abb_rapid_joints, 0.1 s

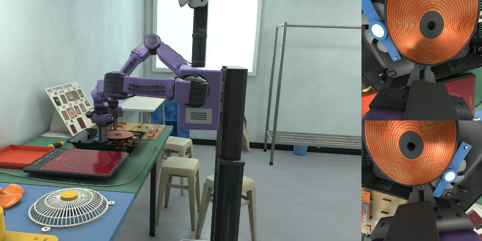R joints 134 23 20 107 -34 -49 -66, 477 -219 65, -2 0 -100, 90 44 -2, 16. L joints 95 5 73 78 -54 -89 -28, 489 -53 66, -2 0 -100, -82 57 2, 16. Torso joints 734. Base. Camera 108 1468 510, 1 -98 -22, -100 -1 4
T_ROB_R: MoveAbsJ [133.9,22.6,19.6,107.4,-34.4,-49.1,-65.6], vmax, fine, tool0;
T_ROB_R: g_MoveTo 16.0;
T_ROB_L: MoveAbsJ [94.5,5.1,72.7,78.0,-54.3,-89.0,-28.2], vmax, fine, tool0;
T_ROB_L: g_MoveTo 15.9;
Set_torso [733.8];
Set_base [0.0,0.0,0.0];

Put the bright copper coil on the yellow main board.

T_ROB_R: MoveAbsJ [133.6,22.3,19.7,107.1,-34.3,-49.3,-65.5], vmax, fine, tool0;
T_ROB_R: g_MoveTo 0.0;
T_ROB_L: MoveAbsJ [94.3,5.3,72.8,78.1,-54.3,-88.8,-28.4], vmax, fine, tool0;
T_ROB_L: g_MoveTo 0.0;
